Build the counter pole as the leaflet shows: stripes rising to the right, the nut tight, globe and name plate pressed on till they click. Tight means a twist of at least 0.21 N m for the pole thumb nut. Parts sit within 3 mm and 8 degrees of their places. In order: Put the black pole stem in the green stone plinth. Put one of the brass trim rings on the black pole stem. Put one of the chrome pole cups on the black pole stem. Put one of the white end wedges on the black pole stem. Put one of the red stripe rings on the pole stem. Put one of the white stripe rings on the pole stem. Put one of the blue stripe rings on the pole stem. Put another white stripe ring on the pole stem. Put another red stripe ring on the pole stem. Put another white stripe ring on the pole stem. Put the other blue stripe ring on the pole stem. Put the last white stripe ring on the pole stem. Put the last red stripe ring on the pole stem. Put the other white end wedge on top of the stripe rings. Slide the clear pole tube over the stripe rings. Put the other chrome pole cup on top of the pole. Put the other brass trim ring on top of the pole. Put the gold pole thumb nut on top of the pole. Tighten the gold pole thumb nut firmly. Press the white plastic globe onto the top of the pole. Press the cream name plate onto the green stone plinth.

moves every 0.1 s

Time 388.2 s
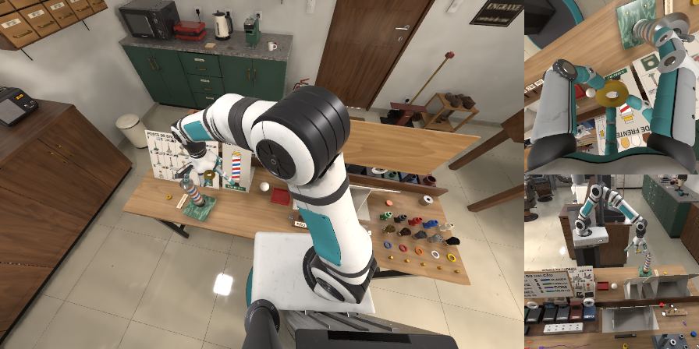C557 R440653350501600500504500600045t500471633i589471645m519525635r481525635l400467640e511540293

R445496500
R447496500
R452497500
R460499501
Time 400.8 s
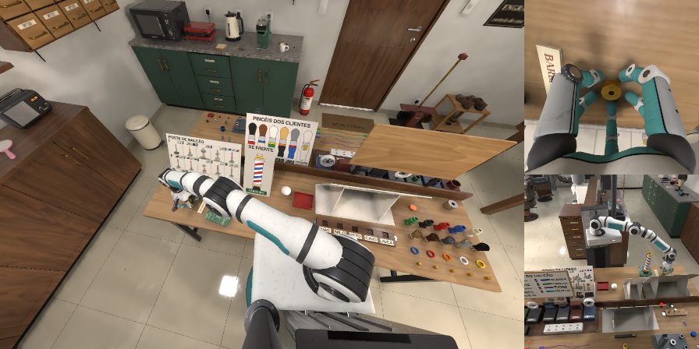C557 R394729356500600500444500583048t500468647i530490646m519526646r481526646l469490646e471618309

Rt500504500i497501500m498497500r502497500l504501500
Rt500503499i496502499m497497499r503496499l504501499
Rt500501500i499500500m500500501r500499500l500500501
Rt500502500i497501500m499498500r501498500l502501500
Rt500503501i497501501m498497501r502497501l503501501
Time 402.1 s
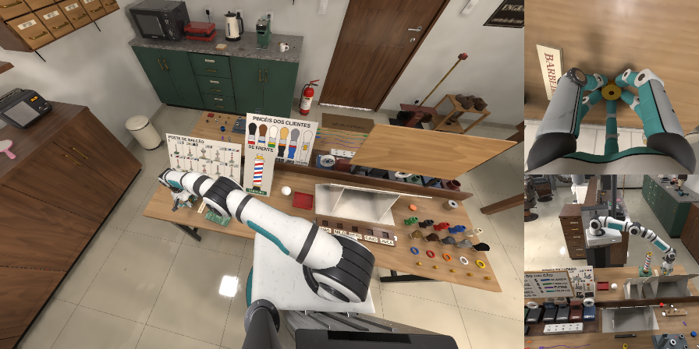C557 R394729356500600500444500583030t500477646i522493645m513518645r487518645l478493645e471618309

Ri491503496
hold
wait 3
Rr505494497
hold
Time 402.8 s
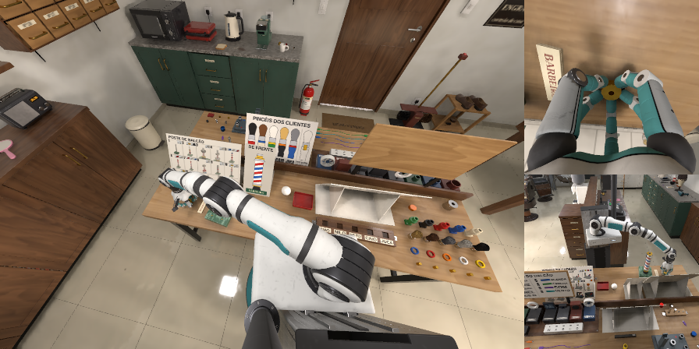C557 R394729356500600500444500583027t500478645i520493644m513517645r487517645l479493644e471618309

hold
hold
R501496498
R501494498
R501490499
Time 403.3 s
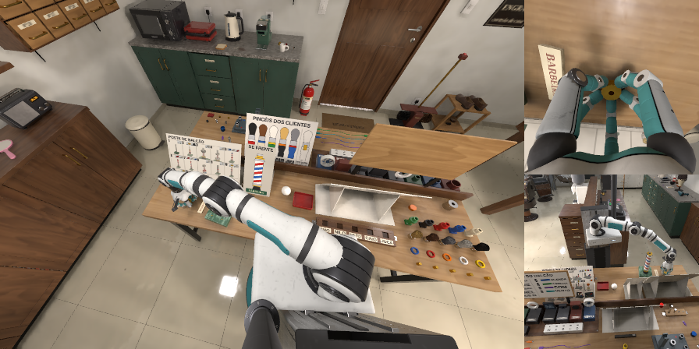C557 R394728356500600500444500583027t500478645i520493644m513517645r487517645l479493644e471617309

R502487499
R502485499
R502487499
R501491499
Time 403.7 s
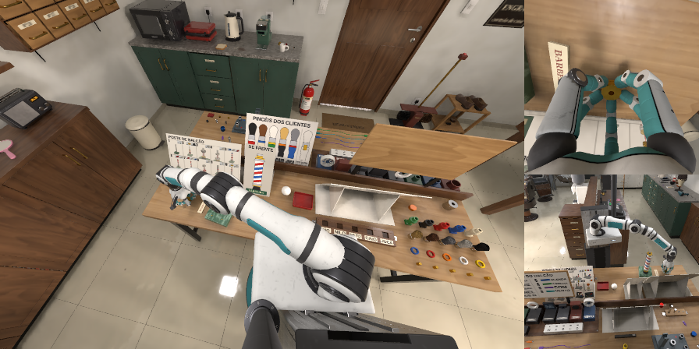C557 R394723356499600500444500583027t500478645i520493644m513517645r487517645l479493644e471612309

hold
R501498499
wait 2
R503492498500498500500
R505484498500496500500
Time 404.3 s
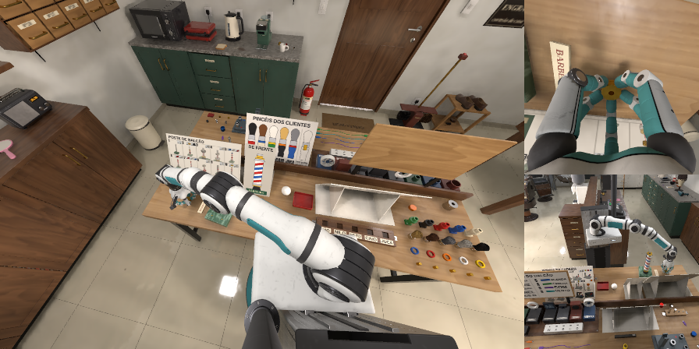C557 R394722356500600500444500583027t500478645i520493644m513517645r487517645l479493644e471610309

R511472497500491500500
R517464495500487500500
R520457495500484500500
R522456494500482500500
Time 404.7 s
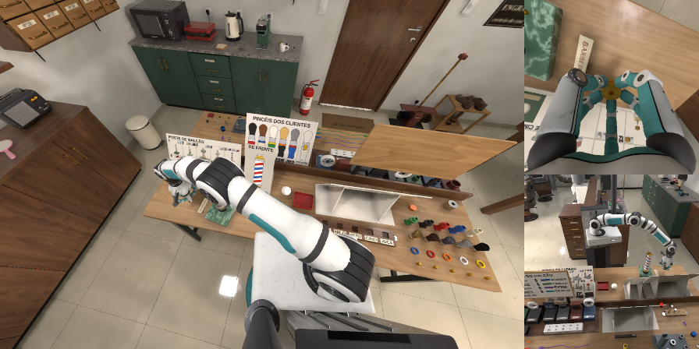C557 R400709355499600500430500571027t500478645i520493644m513517645r487517645l479493644e474592308

R523456494500481500500t500505498m494494496r506494496l508502497
R523456494500481499500
R522456494500481499500
R522456494500481499500
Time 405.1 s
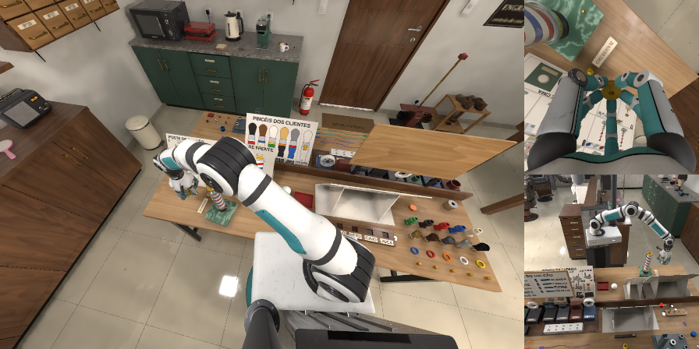C557 R409690353499600500413499549027t500478645i520493644m512517645r487517645l480493645e482572305

R522455494500481499500
R523455494499481499500
R523456494499481500500
R522456494500481500500
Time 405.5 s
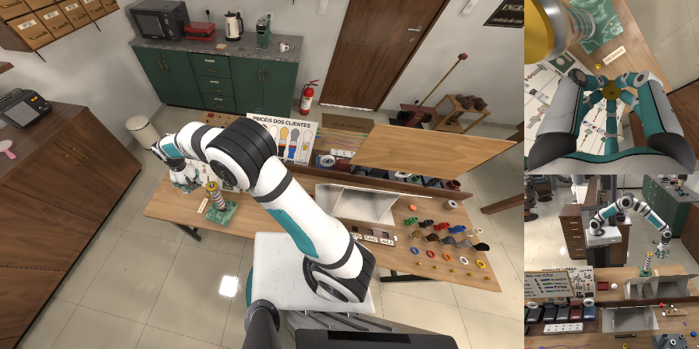C557 R418672350499600499403499523027t500478645i520493644m512517645r487517645l480493645e492557301

R522456493500481499500
R523457493500481499500
R527460493500481499500
R531464493500481500500
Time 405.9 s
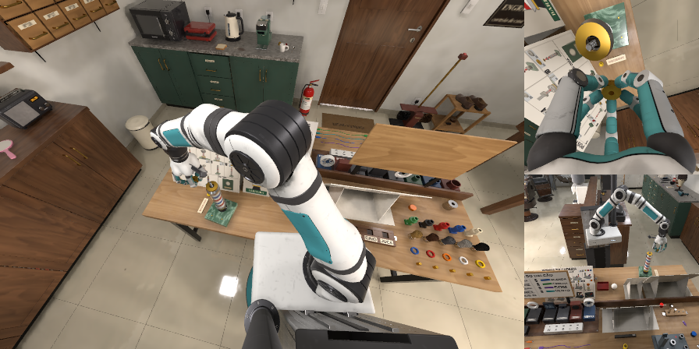C557 R428654348500600500400500494027t500478645i520493644m512517645r487517645l480493645e503545294

R534471492499482500500
R534477491500484499500
R528484493500488499500
R519489494500490500500
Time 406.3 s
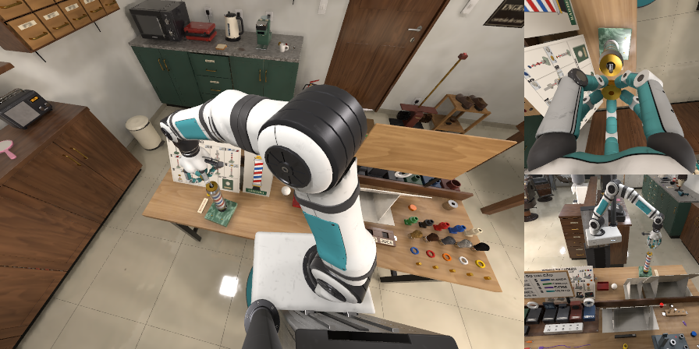C557 R441644345500600500404500471027t500478645i520493644m512517645r487517645l480493645e514537288

R509494497500485500500
R504497498500477499500
R501499499500466499500
R501499499500456500500
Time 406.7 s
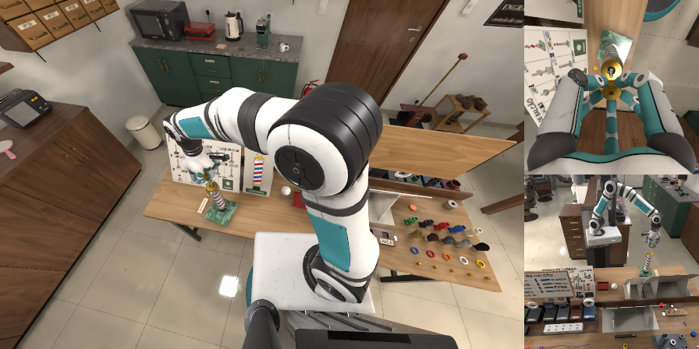C557 R444643344500600500420500441027t500478645i520493644m512517645r487517645l480493645e516536287

R501498499500451500500
R502498499500451500500
R501499499500451500500
R501499499500450500500
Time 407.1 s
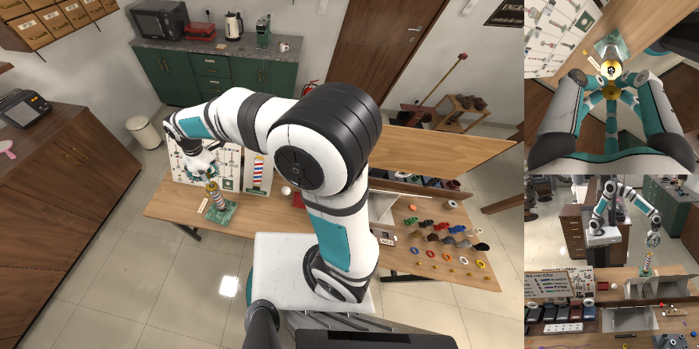C557 R444643344501600500479500402027t500478645i520493644m512517645r487517645l480493645e516536287

R501499499500450500500i493502497r506493496l508503496
R501499499500452500500
R501499499500460500500
R502499499500471500500
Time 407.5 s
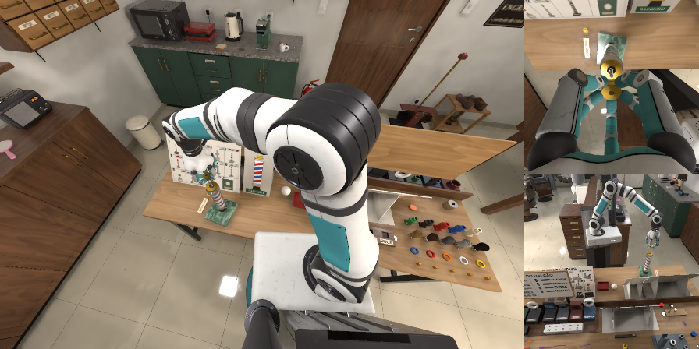C557 R444643344501600500546500411027t500478645i520493645m512517645r487517645l480493645e515536287

R502501499500485501500
R501502499500495501500
R501503499
R501503499
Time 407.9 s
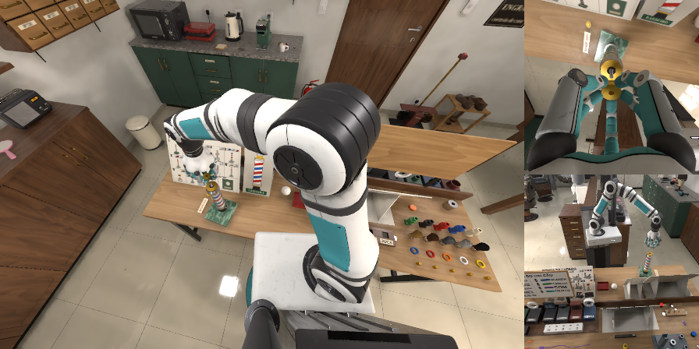C557 R444644344500600500558500418027t500478645i520493645m512517645r487517645l480493645e515536287

hold
hold
R501499499
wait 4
R501501499
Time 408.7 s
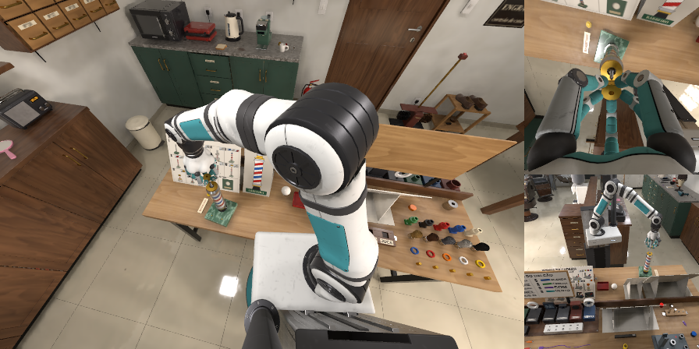C557 R444645344500600500557500418027t500478645i520493645m512517645r487517645l480493645e515536287

R501505499
R501510499
R502512499500499500500m495493497
R502512499
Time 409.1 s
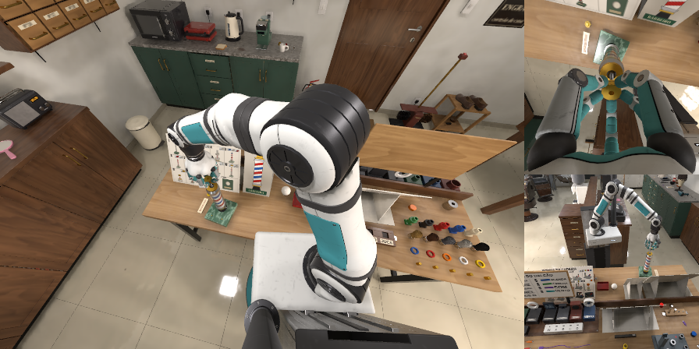C557 R444650344500600500558500419027t500478645i520493645m513517645r487517645l480493645e514537289

R501510499
R501506499
R501502499
R502501499
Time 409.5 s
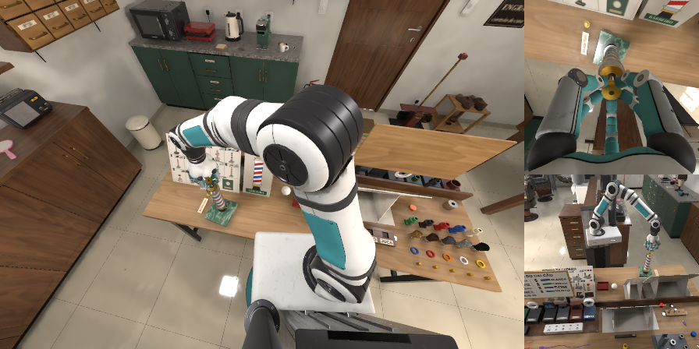C557 R444652344500600500558500419027t500478645i520493645m513517645r488517645l480493645e513538289

R502502499
R501502499
R501502499
R501503499
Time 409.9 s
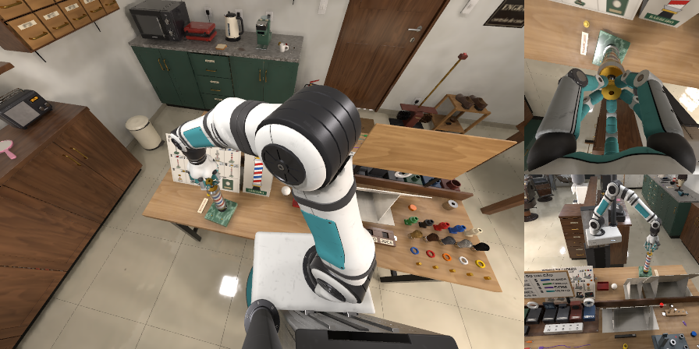C557 R444654344500600500558500419027t500478645i520493645m513517645r488517645l480493645e512538290

R501505499
R501507500
R501509500
R501510499
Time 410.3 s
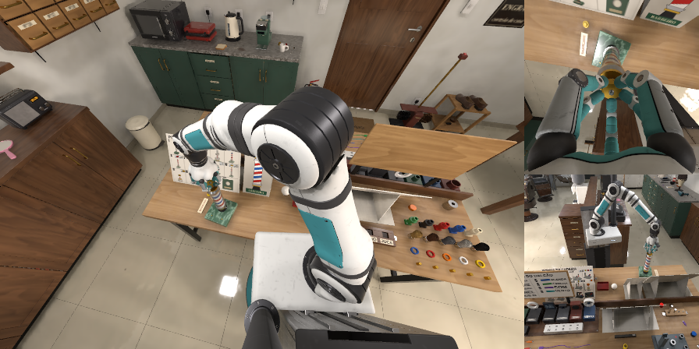C557 R444658344500600500558500419022t500480644i518494644m511514644r489515643l482494643e511539291

R501509499t500506498i492503497m494494496r504494497
R501508499
hold
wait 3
Rt500502499i495502498m496496497r503496498l505501498
